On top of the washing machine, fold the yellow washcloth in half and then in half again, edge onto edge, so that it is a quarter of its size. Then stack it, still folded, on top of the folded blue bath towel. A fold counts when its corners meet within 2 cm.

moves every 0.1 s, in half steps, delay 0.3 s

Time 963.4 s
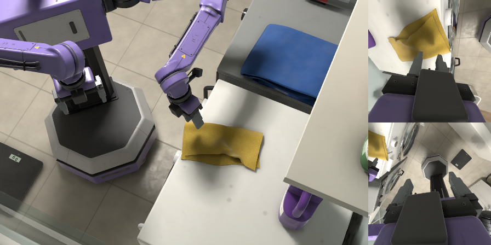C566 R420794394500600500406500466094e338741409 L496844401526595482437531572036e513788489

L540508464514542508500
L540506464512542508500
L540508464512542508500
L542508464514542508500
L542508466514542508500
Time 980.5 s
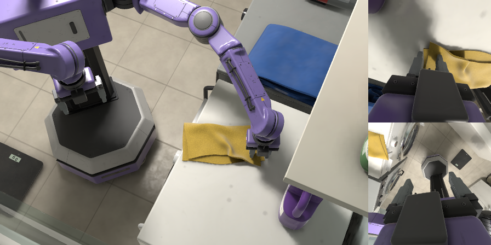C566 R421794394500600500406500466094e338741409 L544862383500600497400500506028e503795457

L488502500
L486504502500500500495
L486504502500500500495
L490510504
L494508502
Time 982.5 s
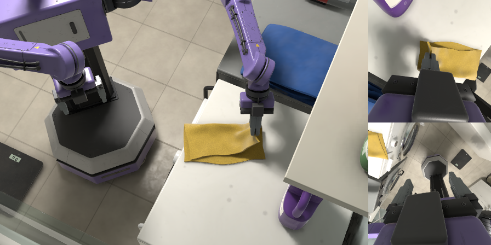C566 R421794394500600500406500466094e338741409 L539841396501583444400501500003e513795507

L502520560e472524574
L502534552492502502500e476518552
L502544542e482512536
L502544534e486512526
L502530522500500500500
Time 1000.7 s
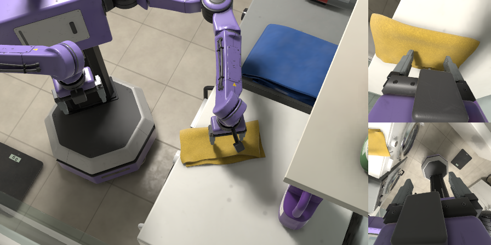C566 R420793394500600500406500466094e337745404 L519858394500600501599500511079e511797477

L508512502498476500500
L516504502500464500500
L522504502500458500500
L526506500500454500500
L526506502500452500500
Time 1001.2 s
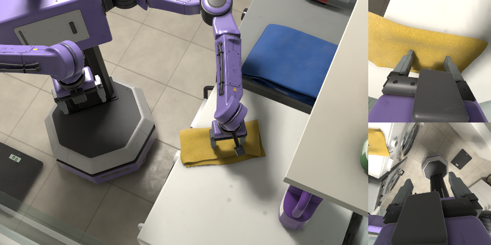C566 R420793394500600500406500466094e337745404 L520862394500600500598500521079e511798476

L524504502502452500500
L524504502502454498500
L522504502500454498500e502502498
L518504502500452498500e502502500
L512506502500442500500e500504500
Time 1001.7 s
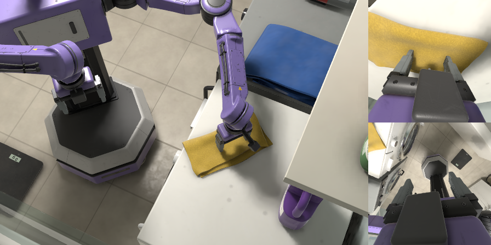C566 R420793394500600500406500466094e337745404 L524862394500600500587500550079e511797475

L506504502500432500500
L502506500500422500500
L500504500500418500500
L500504500500414500500
L500504502500412500500
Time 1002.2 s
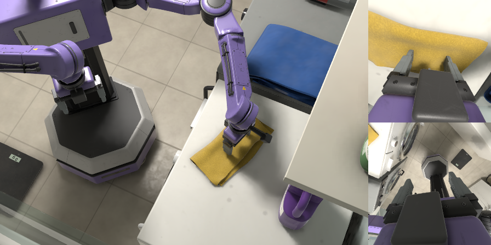C566 R420793394500600500406500466094e337745404 L527862394500600500559500581079e511797476

L500504502502412500500e500500498
L500504500502412500500
L500506500500412500500
L500504500500412500500
L500504502500412500500
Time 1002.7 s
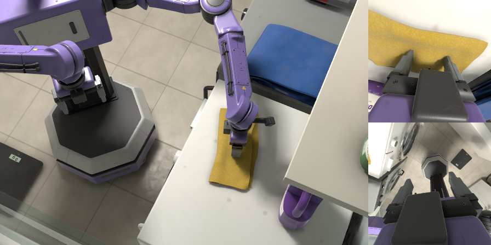C566 R420793394500600500406500466094e337745404 L527862394500600500499500600079e511795475

L500504502500412500500
L500504500500412500500
L500504500500416500500e500498496
L500504500502426500500
L500506500502442500500
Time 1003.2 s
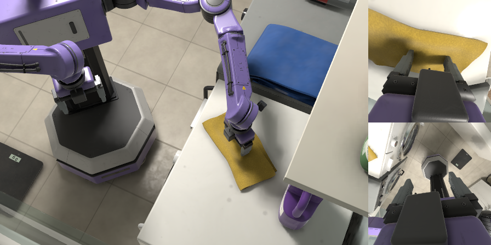C566 R420793394500600500406500466094e337745404 L527862394500600500438500578079e511793475

L500504500500464500500
hold
hold
hold
L478506516500496500500
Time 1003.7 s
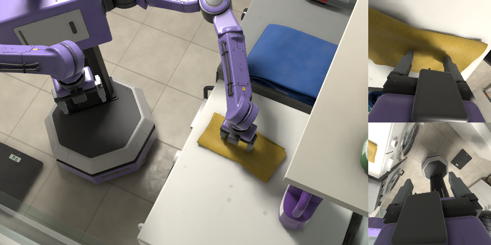C566 R420793394500600500406500466094e337745404 L527862394501600500410500543079e510792475

L456506530500492500500
L434504546500490500500
L426504552502490500500
L428504550502490502500
L438506540502492502500
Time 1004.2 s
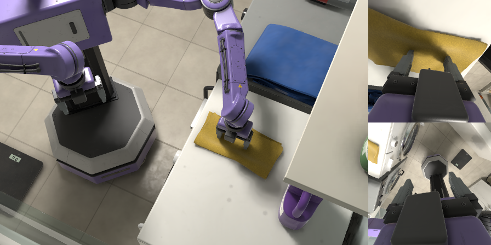C566 R420793394500600500406500466094e337745404 L521862398501600499408501540079e512792480

L460506526
hold
hold
hold
hold
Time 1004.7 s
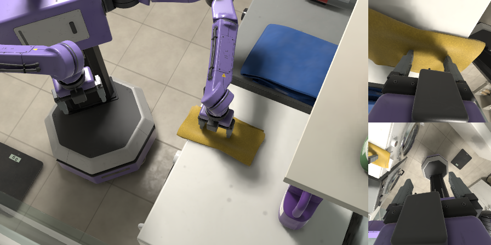C566 R420793394500600500406500466094e337745404 L510862405501600500407501536079e513791487

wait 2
L498482502500500500490
L496460504500500500490
L488444506498500494490e500492516
L476442512496502488500e502498526
L458456520492504478475e502500530
L444472526488504470500
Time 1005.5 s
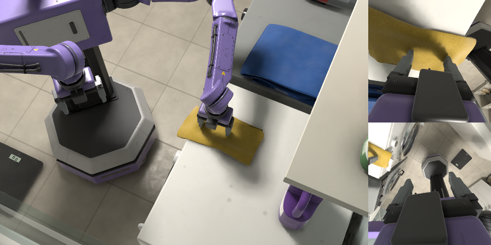C566 R421794394500600500406500466094e337745404 L510857406501600500407501536075e513790489

L434484530484506464500
L430488532484506462500
L428486534484506462500
L430488532486506464500
L438494528486506464500
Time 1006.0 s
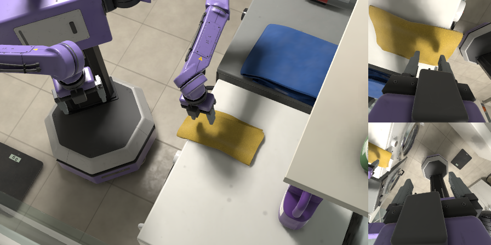C566 R420793394500600500406500466094e337745404 L498851411523597490411525538050e513790495

L450504522486504462500
L470518514484502462500
L488526506484502462500
L500534500484502464500
L506534498484502466500
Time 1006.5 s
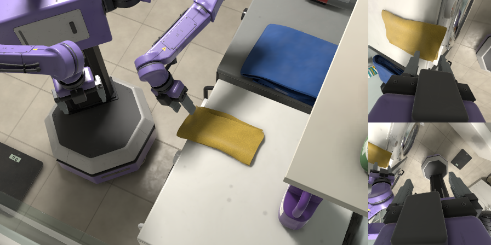C566 R420793394500600500406500466094e337745404 L486850417549584478424554536050e513789491

L504526498488500478500
hold
hold
hold
L498506502494500486516e496508476
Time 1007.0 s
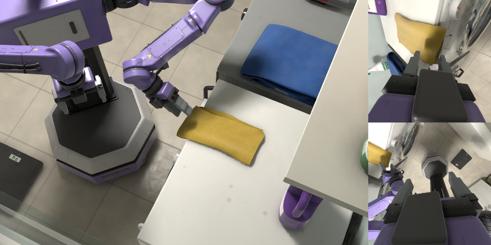C566 R420793394500600500406500466094e337745404 L486856417565569470437572530050e512789482

L496512502488500474500
L492518502484500464500
L492518500484500464500
L492518500484500462500e466502404
L496518500484502462500e450490394
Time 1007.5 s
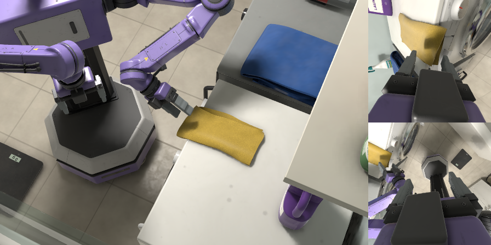C566 R420793394500600500406500466094e337745404 L485858417573559466446581525066e510791475

L504518496482502462500e436480388
L514518492482500464500e424476390
L524516488484500470500e434478414
L532512484488500478500e450478442
L538508484494500488500e472484474
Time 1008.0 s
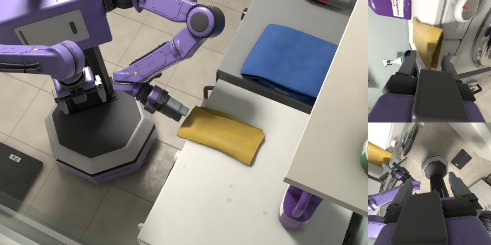C566 R420793394500600500406500466094e337745404 L486863416587529459474596513066e499789453

L536506484498500496480e490484494
Le494484498
L508500496500500502460e490484494
L498498500e484484488
L496498502500498500490e480484484
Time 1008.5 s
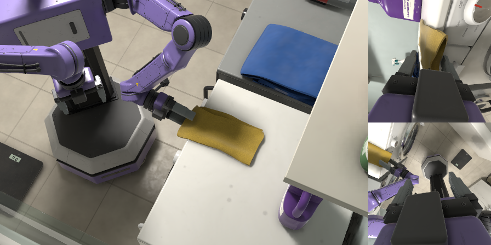C566 R421793394500600500406500466094e337745404 L493864413588520458482598509045e492785445

L496498502500498500490e476486482
L498498502500500500493e480486486
hold
hold
L498500500500500500504
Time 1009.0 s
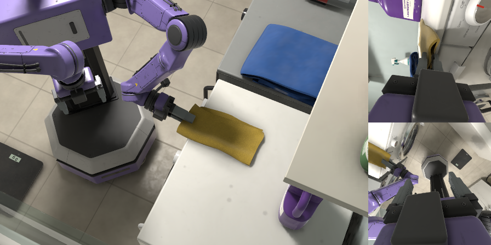C566 R420793394500600500406500466094e337745404 L492864413589520458482598509016e488782442

L498500500500500500490
L498500500500500500493
L500500500
hold
hold
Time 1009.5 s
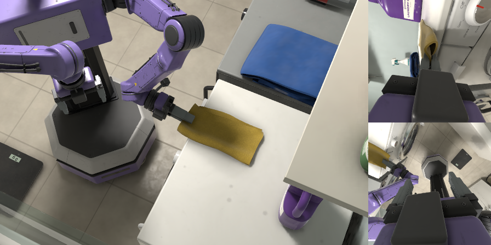C566 R420793394500600500406500466094e337745404 L492864413588520458482598509008e487781442

hold
L506486500508498514500
L512472498514496528500
L514460496518496538500
L514458496518498540500
L514458494518500540500
L518458490518500540500
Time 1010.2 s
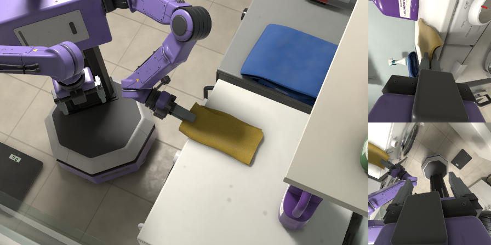C566 R420794394500600500406500466094e337745404 L494860413586534462469594515008e496776453

L524460486518500540500e548496630
L528462486518500540500
L532462486518500540500
L534464484518500540500
L536466482518500540500
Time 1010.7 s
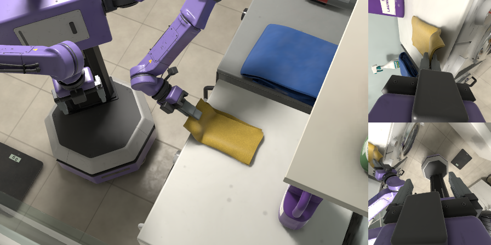C566 R420793394500600500406500466094e337745404 L498851411571563469443578526008e507771480

L538470482518500542500
L540474482518502542500
L544478482518500540500
L544484480518500540500
L546488478518500540500
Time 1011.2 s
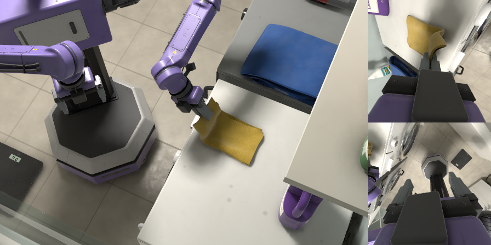C566 R420793394500600500406500466094e337745404 L506844407548585479422552535008e510775494

L548494478518500540500
L550500478518500540500
L552508476518500540500
L554516476518500540500
L550524478514500534500
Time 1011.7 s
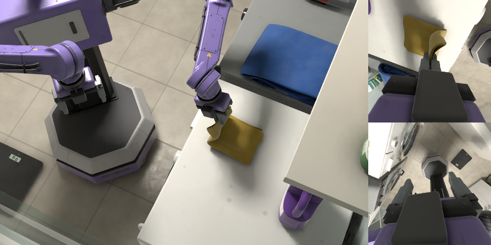C566 R420793394500600500406500466094e337745404 L517841403520598492411521540008e509774490

L544528480510500526500
L540530482508500520500
L534528486506500516500
L522520490504500510500
hold
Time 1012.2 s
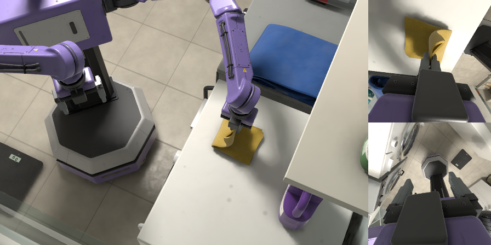C566 R420794394500600500406500466094e337745404 L527846398495600503409494541008e508776476

hold
hold
hold
hold
L506510500
